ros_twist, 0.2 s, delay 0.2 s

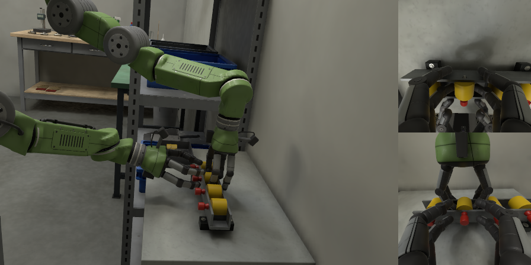R 505 -3 71, 97 2 -26, 2 -100 0, 40, tips 18 -29 147, 18 28 146, -18 31 146, -18 -31 147. L 561 -2 55, -6 0 -100, 2 -100 0, 47, tips 18 32 147, 18 -31 147, -18 -25 145, -18 25 145. Base. Camera 385 -844 472, 13 94 -32, 99 -10 11

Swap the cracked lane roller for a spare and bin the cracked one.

right_twist: {linear: {x: -0.107, y: -0.002, z: 0.039}, angular: {x: 0.01, y: 0.05, z: 0.00}}
right_gripper: {position: 0.042}
right_thumb: {thumb_x: 0.000, thumb_y: 0.000, thumb_z: 0.000}
right_index: {index_x: 0.000, index_y: 0.000, index_z: 0.000}
right_middle: {middle_x: 0.000, middle_y: 0.000, middle_z: 0.000}
right_ring: {ring_x: 0.000, ring_y: 0.000, ring_z: 0.000}
left_twist: {linear: {x: -0.002, y: -0.003, z: 0.020}, angular: {x: 0.00, y: 0.00, z: 0.00}}
left_gripper: {position: 0.047}
left_thumb: {thumb_x: 0.000, thumb_y: 0.000, thumb_z: 0.000}
left_index: {index_x: 0.000, index_y: 0.000, index_z: 0.000}
left_middle: {middle_x: 0.000, middle_y: -0.010, middle_z: 0.005}
left_ring: {ring_x: 0.000, ring_y: 0.011, ring_z: 0.006}
cmd_vel: {linear: {x: 0.000, y: 0.000}, angular: {z: 0.00}}
